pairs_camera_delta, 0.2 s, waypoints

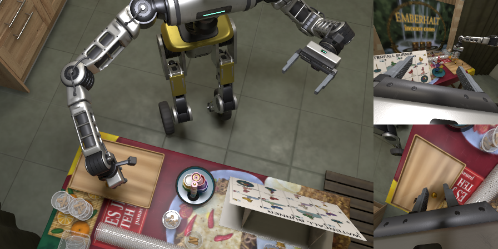R -232 178 1224, 15 30 94, 46 82 -33, 37. L 356 -140 1075, -68 72 -16, -71 -59 38, 110. Camera 2070, 0 -38 -93

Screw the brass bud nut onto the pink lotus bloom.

R: position x=-37 y=+11 z=+22 rotation rx=-2.7 ry=-7.2 rz=-4.3 | L: position x=+0 y=+0 z=+0
